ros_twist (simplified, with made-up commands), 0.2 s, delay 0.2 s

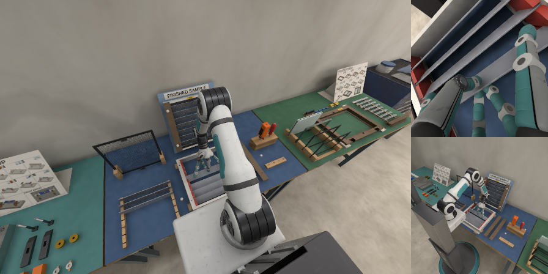R 432 -46 49, -58 5 -81, 81 -6 -58, 0, tips 0 -7 146, 95 -31 143, 5 5 148, -6 6 147, -89 -29 145. Base. Camera 14 156 922, 59 -26 -77, -40 -92 0

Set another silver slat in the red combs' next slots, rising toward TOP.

twist: {linear: {x: -0.003, y: -0.001, z: -0.001}, angular: {x: 0.00, y: 0.00, z: 0.00}}
gripper: {position: 0.014}
thumb: {thumb_x: 0.000, thumb_y: 0.000, thumb_z: 0.000}
index: {index_x: 0.000, index_y: 0.000, index_z: 0.000}
middle: {middle_x: 0.000, middle_y: 0.000, middle_z: 0.000}
ring: {ring_x: 0.000, ring_y: 0.000, ring_z: 0.000}
little: {little_x: 0.000, little_y: 0.000, little_z: 0.000}
cmd_vel: {linear: {x: 0.000, y: 0.000}, angular: {z: 0.00}}
